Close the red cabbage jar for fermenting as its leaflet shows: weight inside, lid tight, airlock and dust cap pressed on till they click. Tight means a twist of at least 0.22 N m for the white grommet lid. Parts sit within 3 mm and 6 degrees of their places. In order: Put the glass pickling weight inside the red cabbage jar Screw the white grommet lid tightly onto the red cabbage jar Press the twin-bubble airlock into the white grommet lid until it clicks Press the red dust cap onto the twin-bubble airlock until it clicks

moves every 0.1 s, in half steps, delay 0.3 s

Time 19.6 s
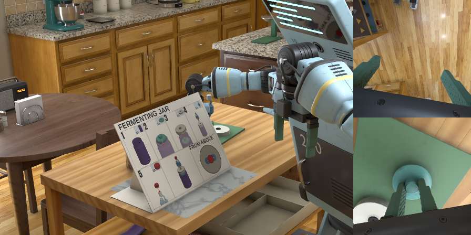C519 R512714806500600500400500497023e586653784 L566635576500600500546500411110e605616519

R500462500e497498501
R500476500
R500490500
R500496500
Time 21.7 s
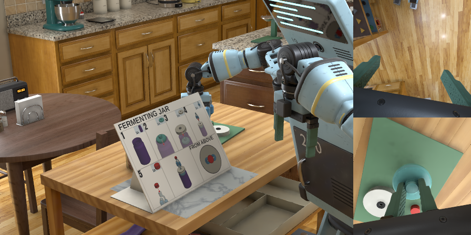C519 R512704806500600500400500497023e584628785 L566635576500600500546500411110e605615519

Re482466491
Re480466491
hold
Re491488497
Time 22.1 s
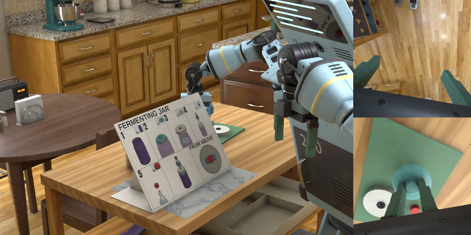C519 R512704806500600500400500497023e581620784 L566635576500600500546500411110e605615519

hold
hold
R495470492500506500500
R491438484500512500500
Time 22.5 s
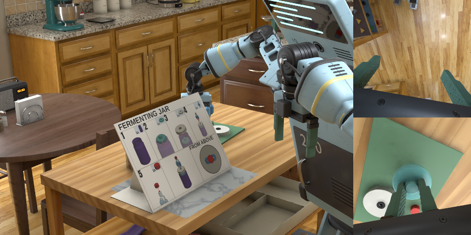C519 R512703806500600500400500497023e578615782 L566635576500600500546500411110e605615519

R484416475501516498500
R476410466500520500500
R468412460500524500500
R461418456498524499500
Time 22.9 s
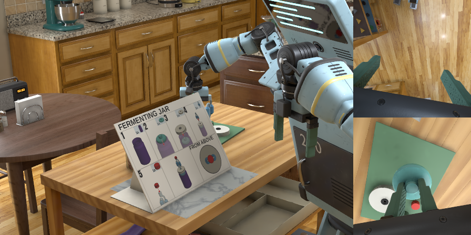C519 R511695804500600500400500503023e579612781 L566635576500600500546500411110e605615519

R455426449498524499500e476486491
R449432443500526500500
R444442437500526500500
R441450434500526500500
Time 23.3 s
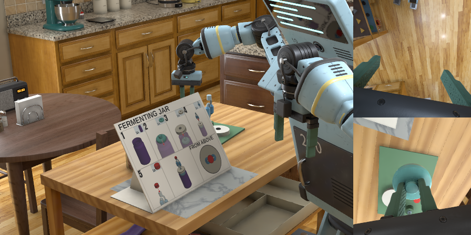C519 R504676794500600500402500520023e578605779 L566635576500600500546500411110e605615519

R438460432500528500500
R435468429499528502500
R433478426499528502500
R431486426500528500500
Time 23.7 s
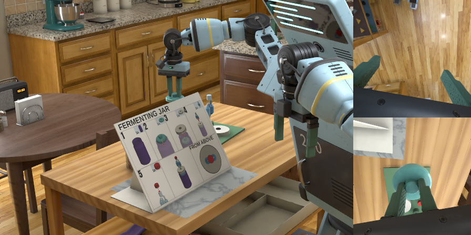C519 R491664781500600500408500539023e569603776 L566635576500600500546500411110e605615519

R433494428500528500500
R435496433499528502500
R436498436499530502500
R437502434499532502500
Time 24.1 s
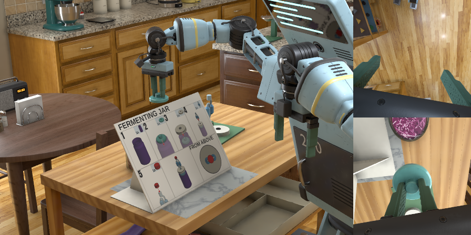C519 R477660765501600500419501558023e555604772 L567635576500600500546500411110e605615519

R443506441499530502500
R453506453499526502500
R468510471499518502500
R486516486499508502500
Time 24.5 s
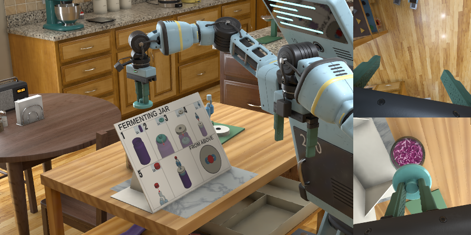C519 R463660751501600500434501575023e540603763 L566635576500600500546500411110e605615519

R498512495
hold
R500498500
hold
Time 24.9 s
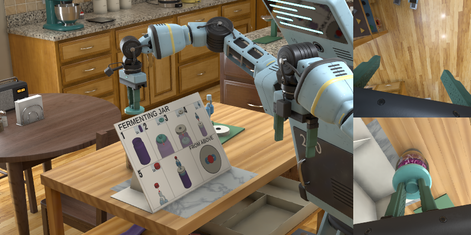C519 R458664745500600499443501582023e533602756 L566635576500600500546500411110e605615519

hold
R503512503
R509530505
R509546503
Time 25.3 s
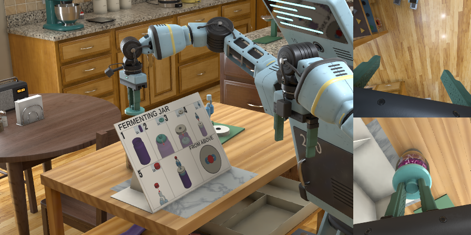C519 R458664745500600499443501582023e534602756 L566635576500600500546500411110e605615519

R506556502
R502558501
R500556500
R497546501
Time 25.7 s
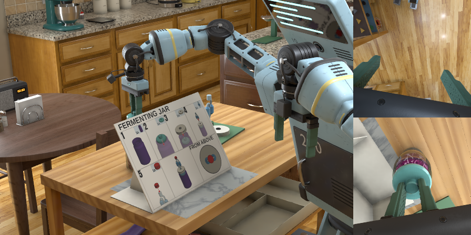C519 R459671746500600499443500582023e534604758 L567635576500600500546500411110e605615519

R500536500
R500524500
R500516500
hold
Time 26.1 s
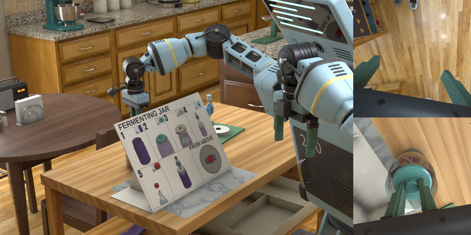C519 R459683746500600499443501582023e533608759 L566635576500600500546500411110e605616519

R501502498
hold
hold
R500500500502500501514
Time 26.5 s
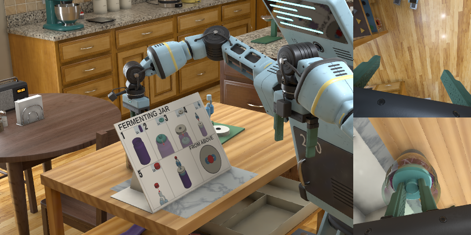C519 R459686746500600499443500582023e532610759 L566635576500600500546500411110e605615519

R500500500502500501510
R500498500
hold
hold
hold
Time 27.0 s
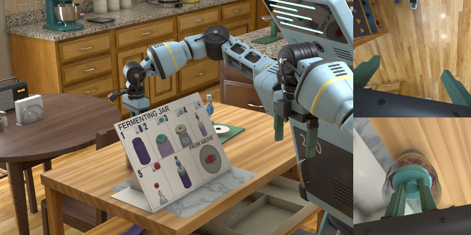C519 R459686746500600500443500582023e532610759 L566635576500600500546500411110e605615519

hold
hold
R501480498
R501458498
R501442498
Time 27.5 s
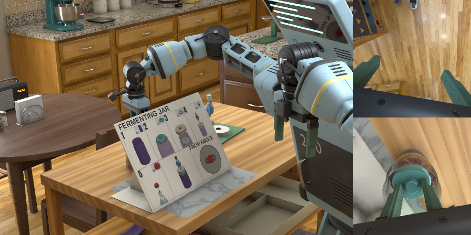C519 R459686746500600500443500582033e532609759 L566635576500600500546500411110e605615519

R503442499
R500456500
R499474502
R499488502
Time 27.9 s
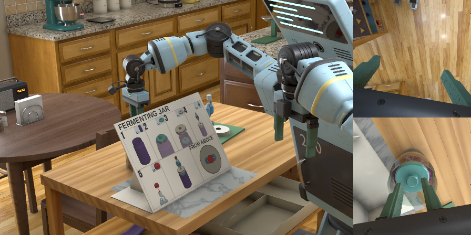C519 R459678746500600500443500582033e533607759 L566635576500600500546500411110e605615519

hold
hold
hold
R515500529500492500540
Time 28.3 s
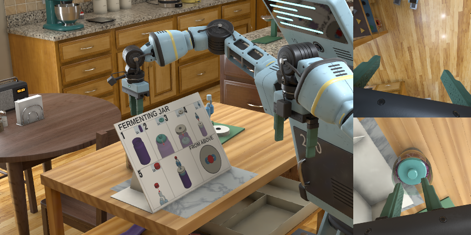C519 R459671746500600500443500582033e534604758 L566635576500600500546500411110e605616519

R532502559500482500540
R547510575498476499540e550510544
R557516583500476500540e557504542
R563520583500480500540e562502540
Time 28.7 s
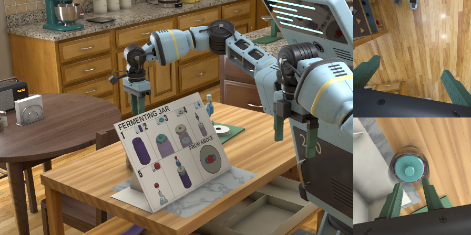C519 R461671750500600500440499580043e536605760 L566635576500600500546500411110e605616519

R567526578501480498531
R569528579501482498500
R571530579501482498500
R574534576501482498500
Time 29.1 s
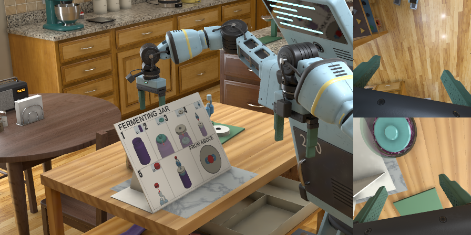C519 R474675767499600499427500568100e548607770 L567635576500600500546500411110e605616519

R577536575500484500500
R579536574500484500500
R579536574501484498500
R577538573503484499500
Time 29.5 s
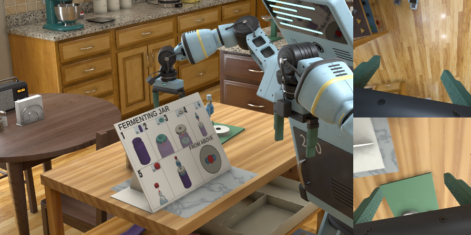C519 R489682784500600499418500558110e561604774 L566635576500600500546500411110e605616519

R576538571502484501500
R578538567500482500500
R580538566501482498500
R583538563501482498500
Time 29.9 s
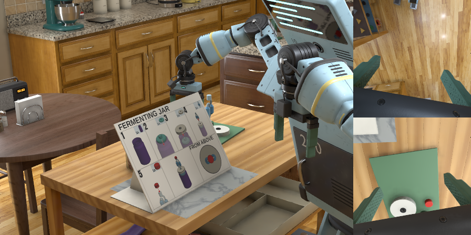C519 R506690800500600500412500547110e572603777 L566635576500600500546500411110e605616519

R584538561500480500500
R579534552500480500500
R568530540500482500500
R546524526501488498500
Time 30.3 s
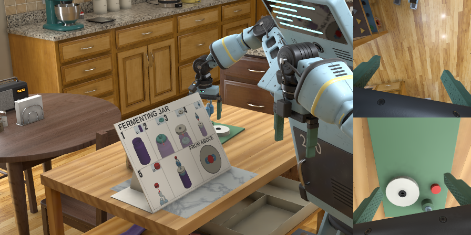C519 R524699814500600500406500534110e581606779 L566635576500600500546500411110e605616519

R523520513503494499500
R506514502
hold
R500500500
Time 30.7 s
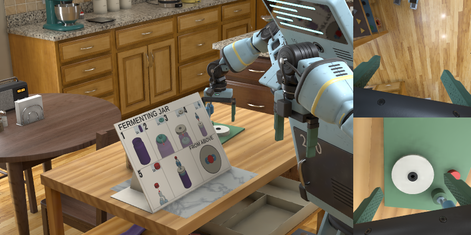C519 R537705822500600500403500523110e588609781 L567635576500600500546500411110e605616519

hold
R500500500
R496516500
R491536501
R493544502
R497542501
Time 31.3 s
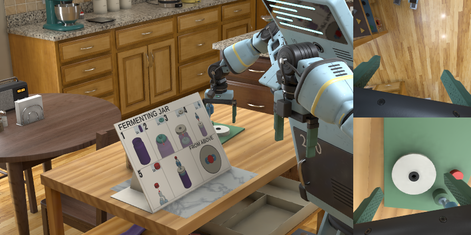C519 R537706822500600500403500523110e588610781 L567635576500600500546500411110e605616519

R500532500
R500520500
R500508500500500500500
hold
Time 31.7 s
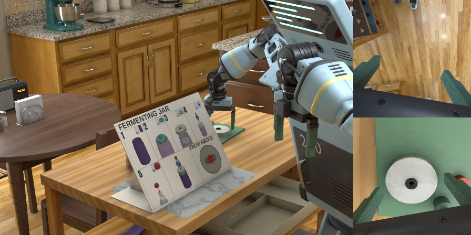C519 R536714822500600500403500523110e585615782 L566635576500600500546500411110e605616519

R500500500
hold
R500500500500500500460
R500500500500500500460
R500500500500500500460
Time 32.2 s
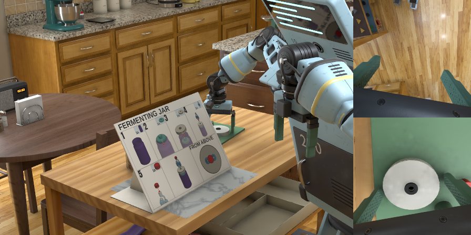C519 R536717822500600500403500523110e584616783 L566635576500600500546500411110e605616519

R500500500500500500490
R500500500500500500490
R500500500500500500490
hold
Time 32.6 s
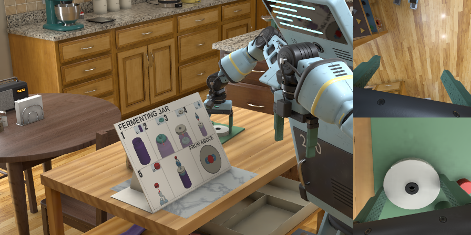C519 R536717822500600500403500523091e584616783 L566635576500600500546500411110e605616519

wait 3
R500486500
R500470500e515488499
R500458500
R502456501
R503466499
R498478499
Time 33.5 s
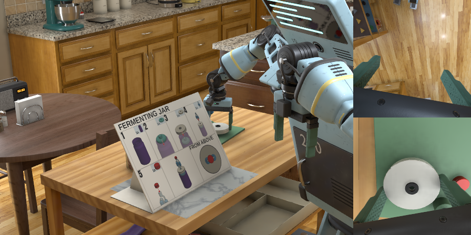C519 R536713822500600500403500523091e585615783 L566635576500600500546500411110e605616519

R498490499
hold
hold
hold
